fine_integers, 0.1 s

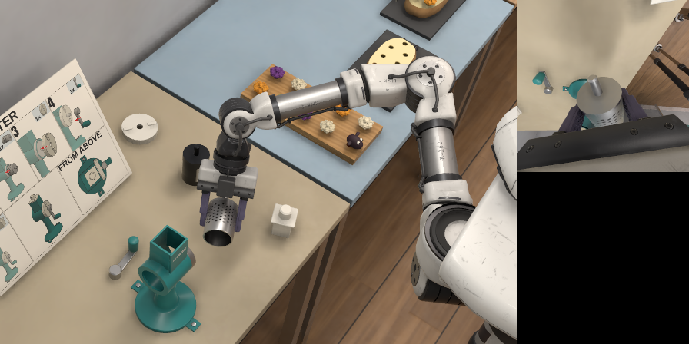R 671 27 146, -19 39 -90, -90 -44 -1, 59. Base. Camera 182 907 1532, 28 -57 -77, -83 -55 11
67099,2653,14554,-24272,15034,5409,5901,0,0,0

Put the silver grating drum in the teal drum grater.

67779,3686,14472,-22791,16808,5081,5310,1,0,0
